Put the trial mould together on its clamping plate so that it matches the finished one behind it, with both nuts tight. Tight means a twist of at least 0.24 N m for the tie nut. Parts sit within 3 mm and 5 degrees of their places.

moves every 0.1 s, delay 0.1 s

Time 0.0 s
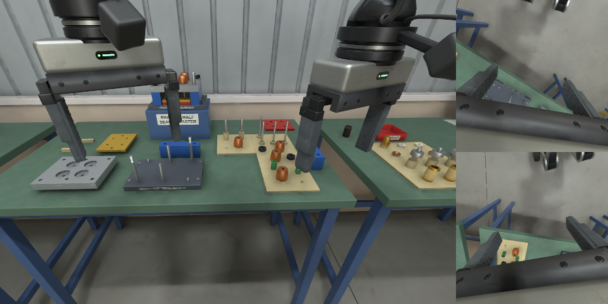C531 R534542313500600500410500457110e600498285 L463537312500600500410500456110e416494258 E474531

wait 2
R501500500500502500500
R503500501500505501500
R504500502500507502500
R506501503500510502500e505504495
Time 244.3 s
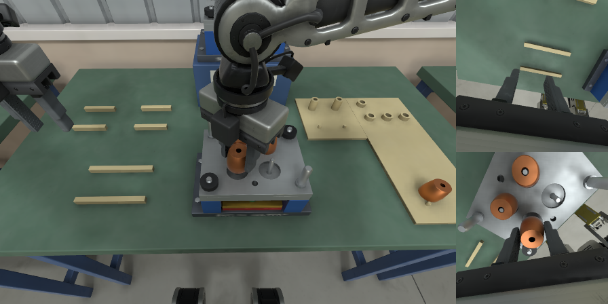C552 R500577303500600500578500437039e571505301 L421566313500600500600500500043e373512259 E500552

R500508500
R500504500
R500502500
R500502500
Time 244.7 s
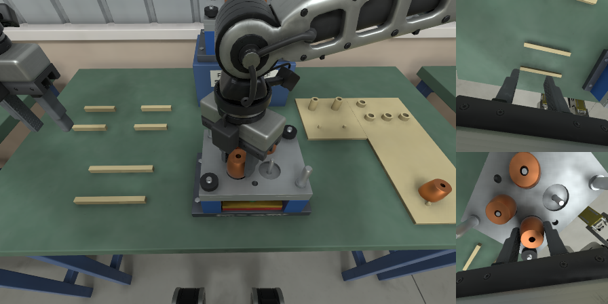C552 R501580303500600500578500437039e570507301 L421566313500600500600500500043e373512259 E500552

R500502500
R500503500
R500503499
R500503499
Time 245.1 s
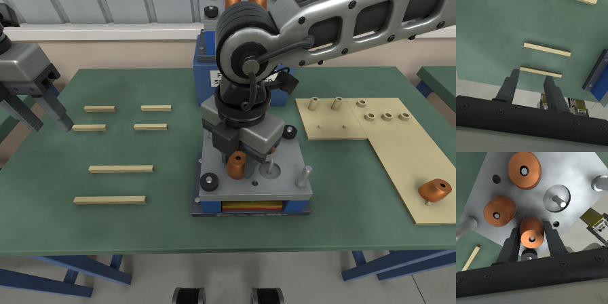C552 R501582303500600500578500437039e570508302 L421566313500600500600500500043e373511259 E500552

R500502500
hold
hold
R500501500500500500510
R500501500500500500508
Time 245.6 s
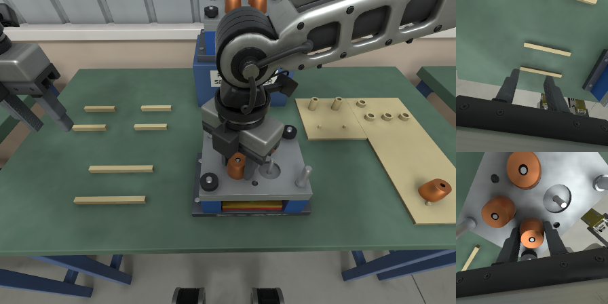C552 R500582303500600500578500437040e570508302 L421566313500600500600500500043e373512259 E500552

hold
hold
R500494500
R500482500
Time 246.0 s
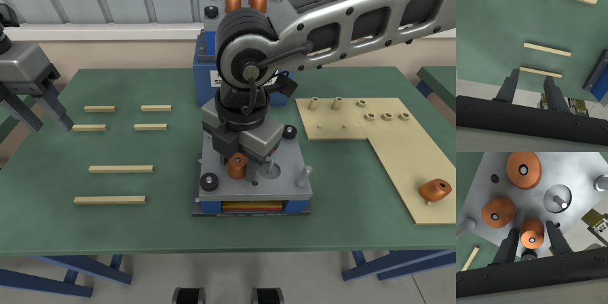C552 R501582303500600500578500437047e570508302 L421566313500600500600500500043e373512259 E500552

R505471500
R514465500
R531470500500500500509
R551483500
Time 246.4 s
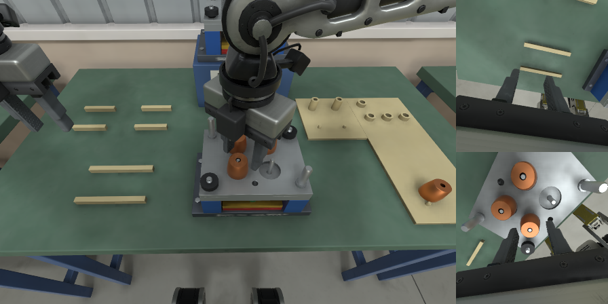C552 R505569303500600500578500437048e579502297 L421566313500600500600500500043e373512259 E500552

R564496500
R568503499e560512461
R567507499e556516456
R567509500e551522452
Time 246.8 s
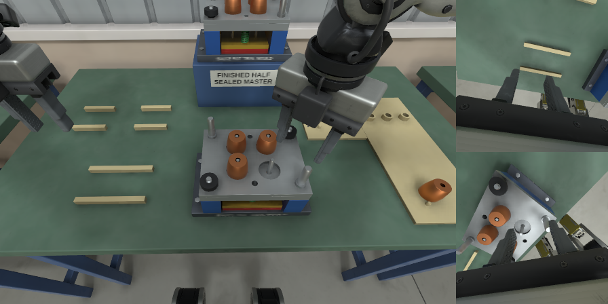C552 R532568302499600500578501437056e605507280 L421566313500600500600500500043e373511258 E500552

R567512500e544525449
R567514500
R567515500
R567517500
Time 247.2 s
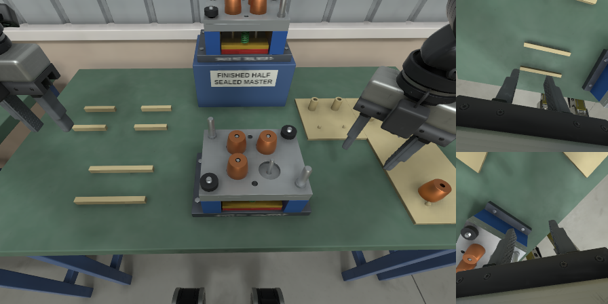C552 R561573302499600500578501437056e622519257 L421566313500600500600500500043e373512259 E500552

R567519500
R566520500
R562522500
R556524500
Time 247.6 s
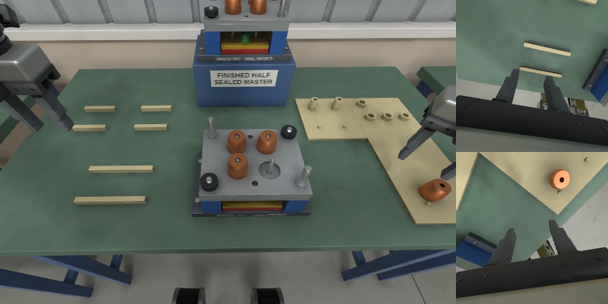C552 R590581302499600500578501437056e626529238 L421566313500600500600500500043e373512259 E500552

R543523500
R526520500
R513513501
hold
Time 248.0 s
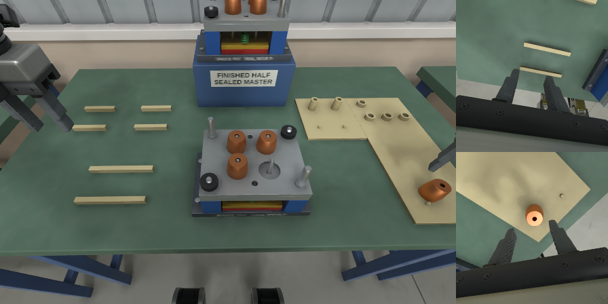C552 R605590302499600499578500437056e626531233 L421566313500600500600500500043e373512259 E500552

R501501501
hold
hold
R500508499
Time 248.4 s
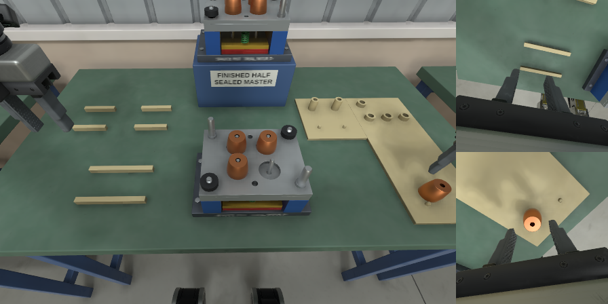C552 R606591302500600500578500437056e626531233 L421566313500600500600500500043e373512259 E500552

R499516499
R499522499
R500523500
R500519500
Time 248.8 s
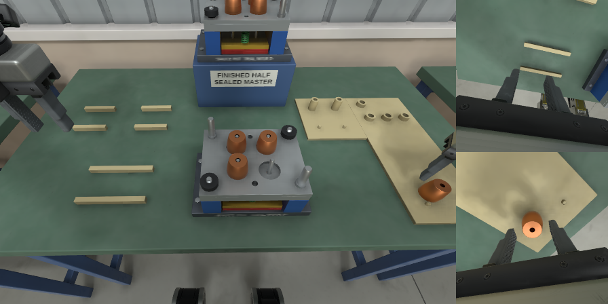C552 R606599302500600500578500437056e626531234 L421566313500600500600500500043e373512259 E500552

R500513500
R500507500
R500503500501500500460
R500500500501500500460
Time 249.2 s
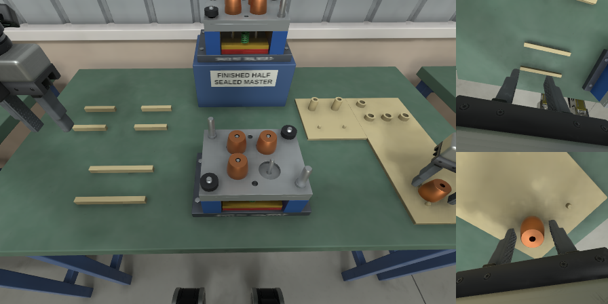C552 R606603302500600500578500437042e626531235 L421566313500600500600500500043e373512259 E500552

R500500500500500500460
R500500500500500500490
R500498500500500500490
R500488500500500500490
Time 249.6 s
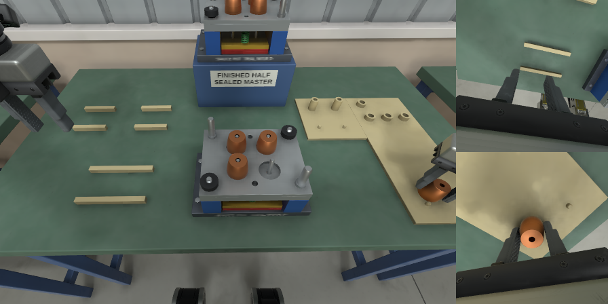C552 R606603302500600500578500437040e626531235 L421566313500600500600500500043e373512259 E500552

R497475500
R479467500
R459464501
R448465501
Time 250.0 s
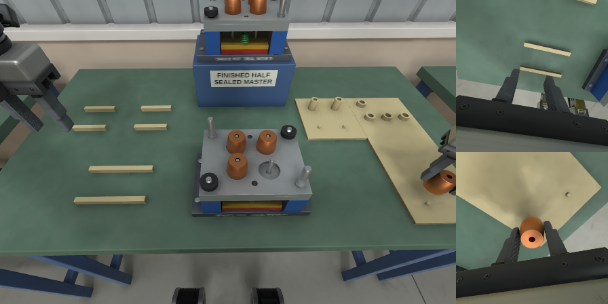C552 R597591302500600500578500437040e626530236 L421566313500600500600500500043e373512259 E500552

R443468501
R441470501e493481538
R440471501e489475544
R440472500e484471546
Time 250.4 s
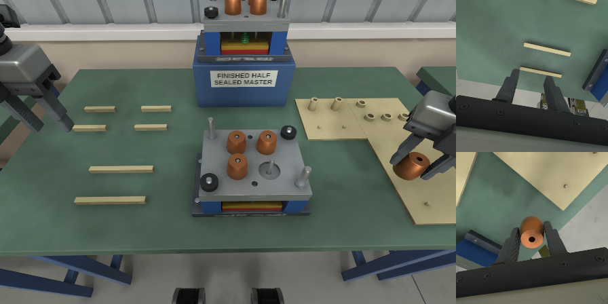C552 R572578302500600501578500437040e623523252 L421566313500600500600500500043e373512259 E500552

R439474500e478470548
R439476501e471469549
R437478501e464470549
R436481501e457471547
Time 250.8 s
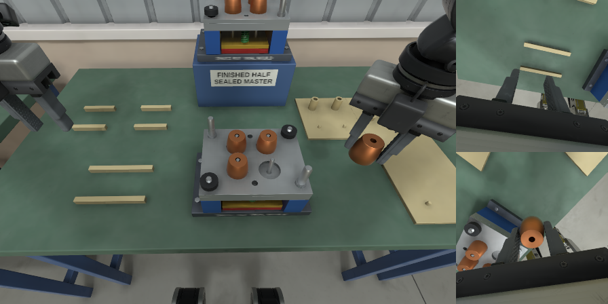C552 R545567302501600500578500437040e611509273 L421565313500600500600500500043e373511259 E500552

R436485501e452474543
R439494500e450481538
R446504500500501501500e453489532
R465513501
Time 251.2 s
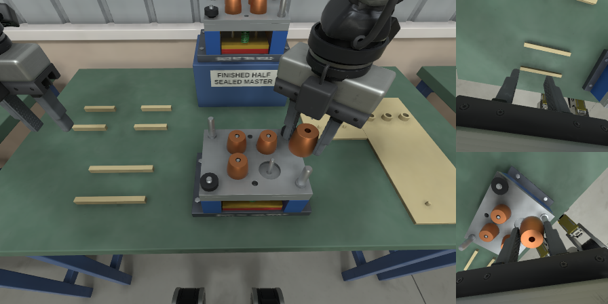C552 R520565302501600500578499437040e590501290 L421566313500600500600500500043e373511259 E500552

R483516501
R495513501
R499507501
hold
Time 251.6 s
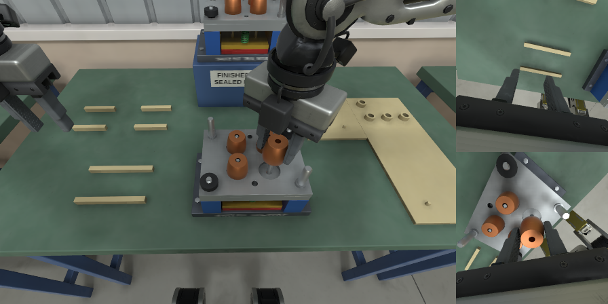C552 R515570303500600500577500437040e586503294 L421566313500600500600500500043e373512259 E500552

hold
hold
R499501500
R499503500
R500503500
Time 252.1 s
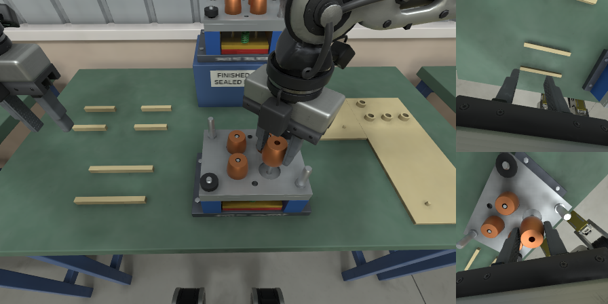C552 R515571303500600500577500437040e586503294 L421566313500600500600500500043e373512259 E500552

R500502500
R500503500
R500504499
R500508499
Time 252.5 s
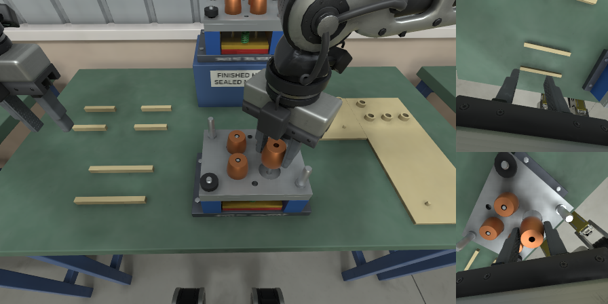C552 R515573303500600500577500437040e586504294 L421566313500600500600500500043e373512259 E500552

R500511500
R500512500
R500511500
R500508500
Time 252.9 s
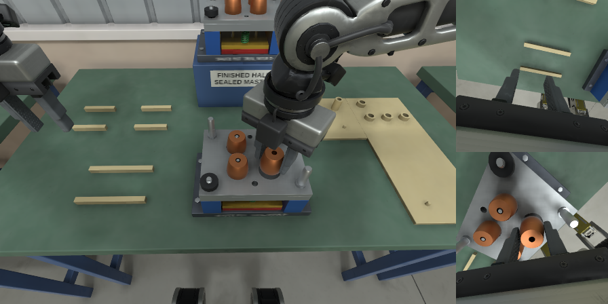C552 R515579303500600500577500437040e585507296 L421566313500600500600500500043e373512259 E500552

R500504500
R500502500
R500502500
R500502500
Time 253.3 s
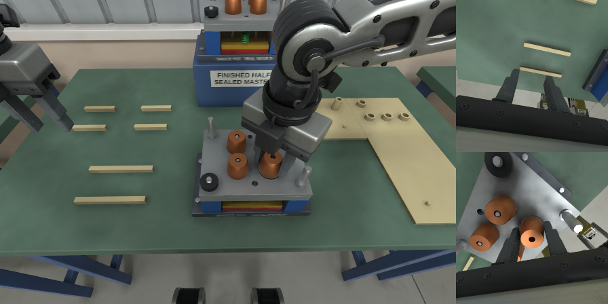C552 R515581303500600500577500437040e585508296 L421566313500600500600500500043e373512259 E500552

R500502500
R500503499
R500504499
R500502500
